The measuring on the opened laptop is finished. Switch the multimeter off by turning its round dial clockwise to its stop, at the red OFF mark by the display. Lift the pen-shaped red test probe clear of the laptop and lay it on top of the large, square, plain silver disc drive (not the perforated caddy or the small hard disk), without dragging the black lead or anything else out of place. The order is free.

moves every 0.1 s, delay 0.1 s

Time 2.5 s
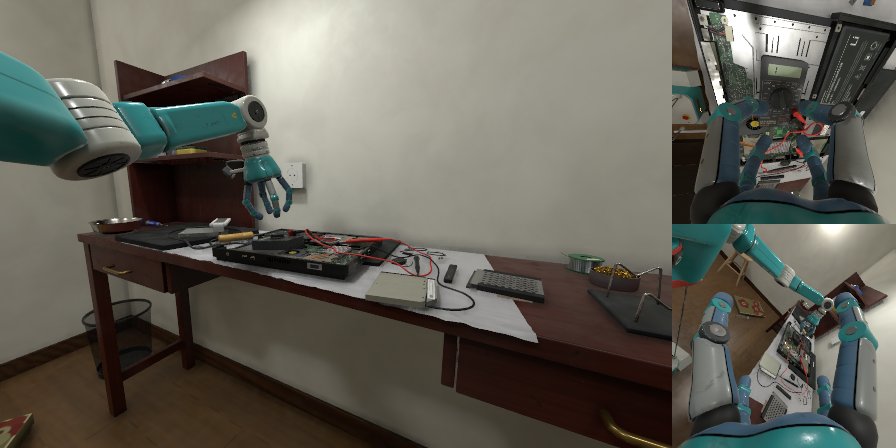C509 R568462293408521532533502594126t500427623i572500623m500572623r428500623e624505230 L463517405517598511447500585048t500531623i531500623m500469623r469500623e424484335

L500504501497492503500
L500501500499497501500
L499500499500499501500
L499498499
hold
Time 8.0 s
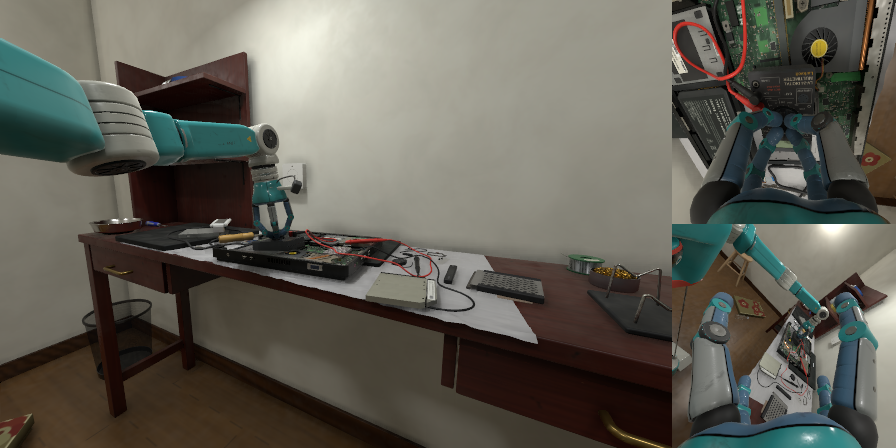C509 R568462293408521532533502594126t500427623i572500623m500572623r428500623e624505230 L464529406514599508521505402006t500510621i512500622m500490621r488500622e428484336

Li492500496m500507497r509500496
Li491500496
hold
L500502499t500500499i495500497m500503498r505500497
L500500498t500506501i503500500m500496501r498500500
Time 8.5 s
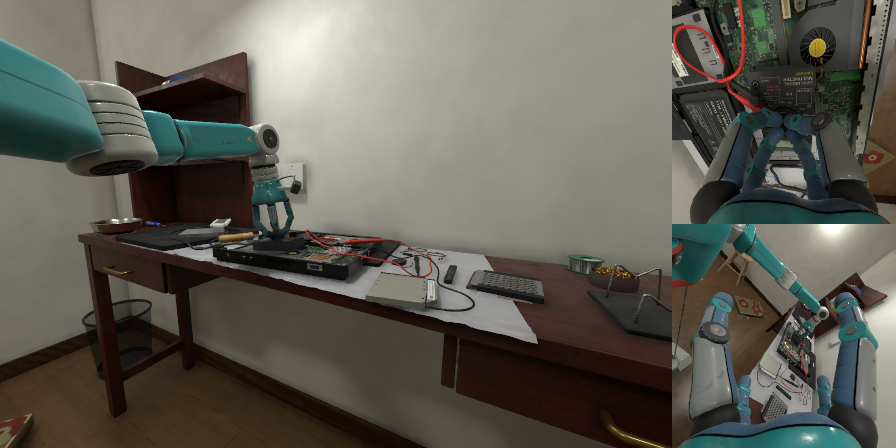C509 R568462293408521532533502594126t500427623i572500623m500572623r428500623e624505230 L464529406514599508521505402006t500509621i512500622m500490621r488500622e428484336

L499495498t500510502i508500501m500491502r493500501
L500490498500500500500t500510503i509500502m500490503r492500502
L507483499501495497500i508500502m500492502
L516479499501490494500t500502501i503500501r497500501
L526476500501484491500r499500500
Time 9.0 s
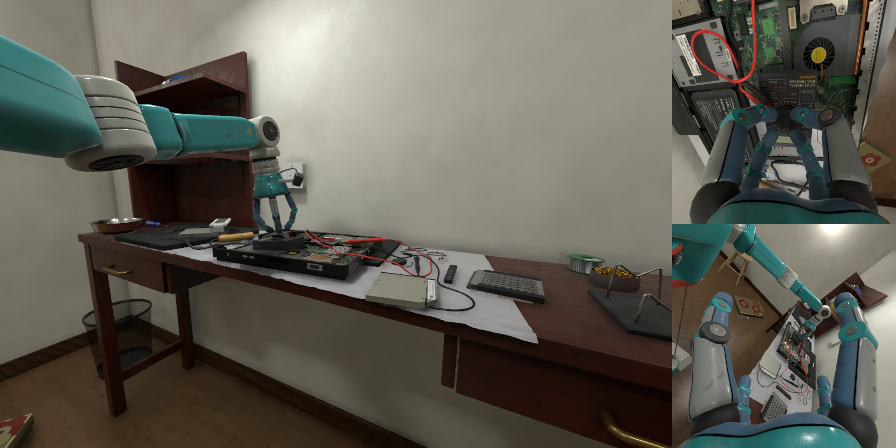C509 R568462293408521532533502594126t500427623i572500623m500572623r428500623e624505230 L468523406517598509528504404026t500520624i520500623m500480623r480500624e428482336

L535474501501479488500
L544476500501474484500
L551482500500471481500e512508502
L554493501498471480500m500501500
L554503501496472479500
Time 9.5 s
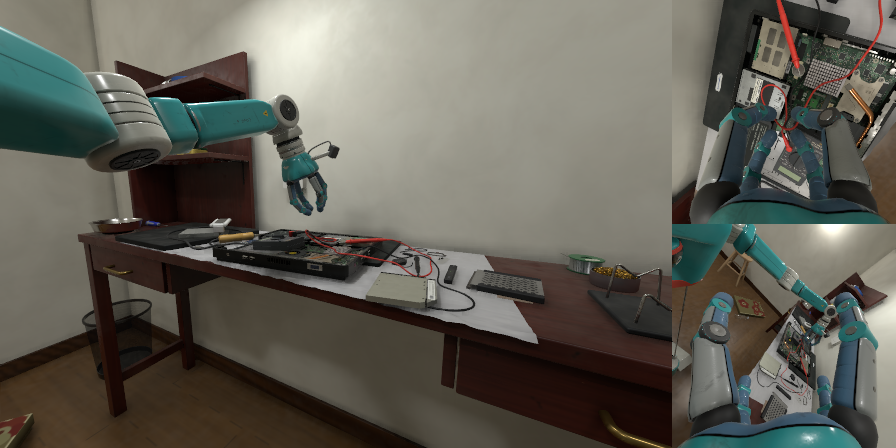C509 R568462293408521532533502594126t500427623i572500623m500572623r428500623e624505230 L493513407538590523569489429027t500520624i520500623m500480624r480500623e434484336

L550511501495475480500
L544517500495479482500
L535518500496484486500
L526515500497488489500
L516510500499492493500
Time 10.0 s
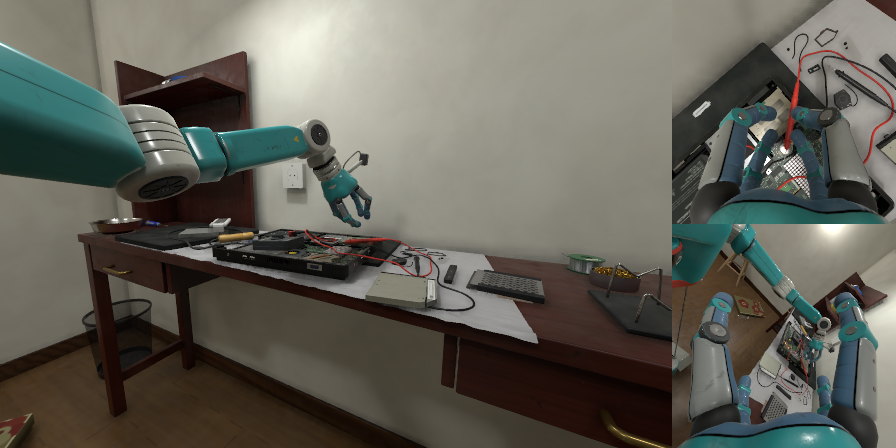C509 R568462293408521532533502594126t500427623i572500623m500572623r428500623e624505230 L516522408553578532583461460026t500520624i520500623m500481624r480500623e442493335

L508505499500496496500
L503501499
hold
hold
hold
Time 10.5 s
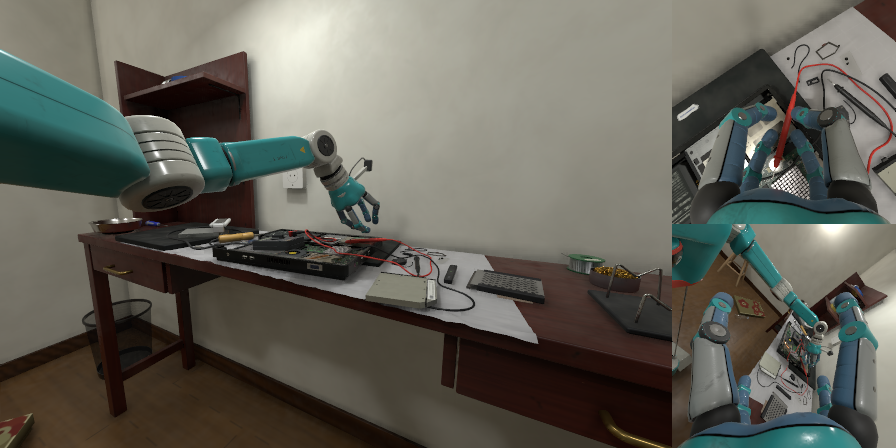C509 R568462293408521532533502594126t500427623i572500623m500572623r428500623e624505230 L518524408555577534583458463026t500520624i520500623m500481624r480500623e443494335

L500499500t500505500i505500500m500495500r495500500
L501501500
L502503500i504500500
L502503500500499500500
L502503501
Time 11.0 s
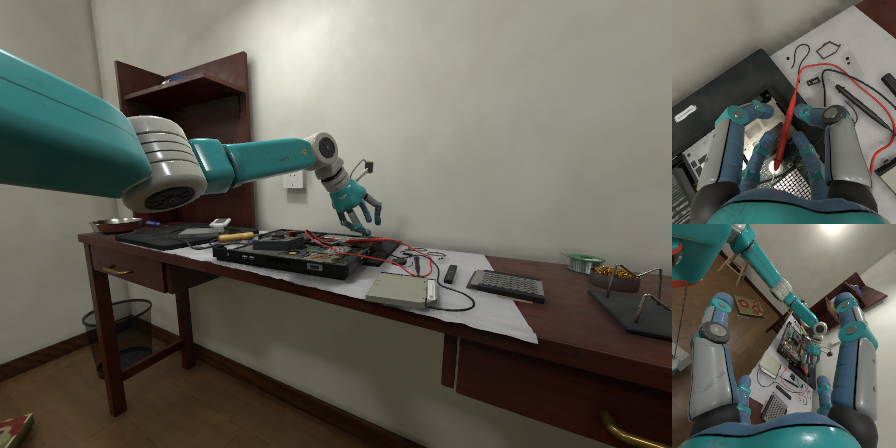C509 R568462293408521532533502594126t500427623i572500623m500572623r428500623e624505230 L519525408554577534583458463035t500525624i524500623m500476624r476500623e444495335

L502503501
L502503500
L502503500500499500500
L501504500
L501503499
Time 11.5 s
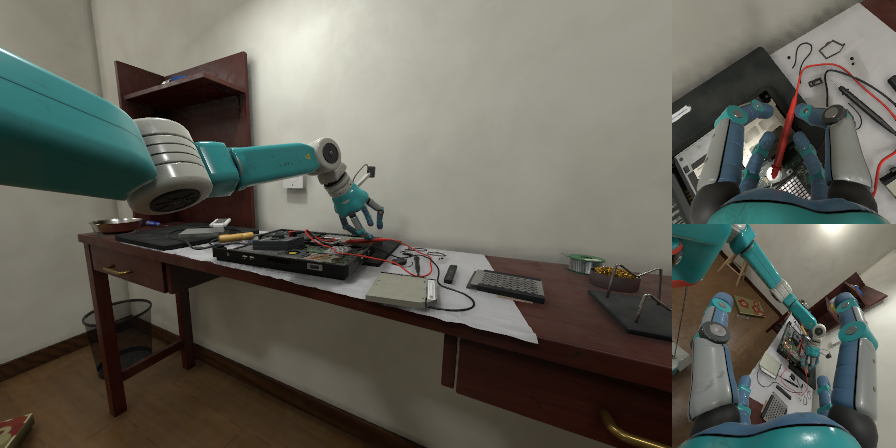C509 R568462293408521532533502594126t500427623i572500623m500572623r428500623e624505230 L520528409554577535583458464036t500525624i525500623m500476624r475500623e446495334

L500504499
L500504499
L500504499
L499503500
L499503500
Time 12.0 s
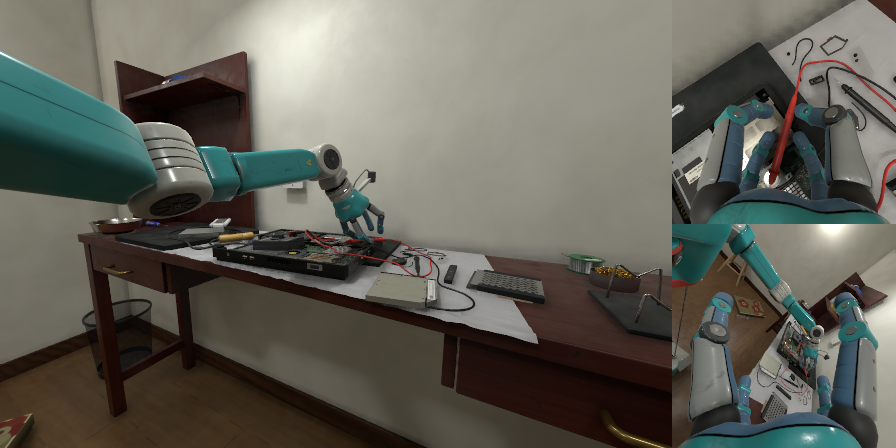C509 R568462293408521532533502594126t500427623i572500623m500572623r428500623e624505230 L521530409554577535583458464036t500525624i525500623m500476624r476500623e446497334

L500498499
hold
L499498500m500499500r497500501
L499498500
hold
